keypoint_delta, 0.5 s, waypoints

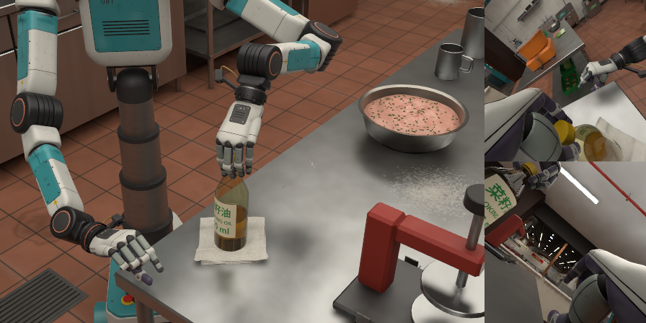R -172 860 907, 66 55 -51, 43 -84 -34, 27, tips 15 16 122, 15 79 123, 7 37 87, -8 32 78, -18 32 70. L -18 708 1058, 0 100 0, 40 0 91, 25, tips 16 -25 122, 21 -65 123, 4 -65 123, -12 -58 120, -28 -59 108. Camera 914, 0 55 84, 100 -1 0

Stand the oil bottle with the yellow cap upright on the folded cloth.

R500500500498504502502496499t500500500i500501500m499500500r500500499l500500500 L500500500510500523490500478t499512500i500485500m500485500r500480500l500481499
